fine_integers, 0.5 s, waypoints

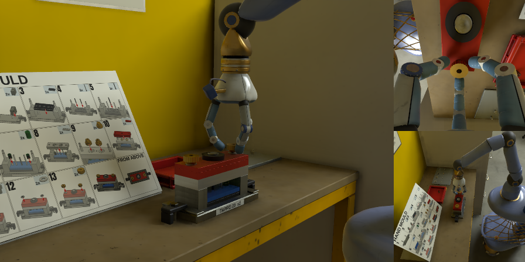R 454 136 118, 0 0 -100, 93 -37 0, 35, tips 0 -26 147, 22 13 146, -22 13 147. Base. Camera -137 834 295, 70 -70 -16, -71 -71 1
45419,13588,11799,-26004,-17605,-106,3505,0,-2591,14718,2167,1273,14647,-2212,1276,14697,0,0,0

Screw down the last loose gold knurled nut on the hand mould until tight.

45442,13493,11826,-11980,-29081,-58,3537,0,-2522,14711,2154,1268,14641,-2221,1289,14693,3,5,0
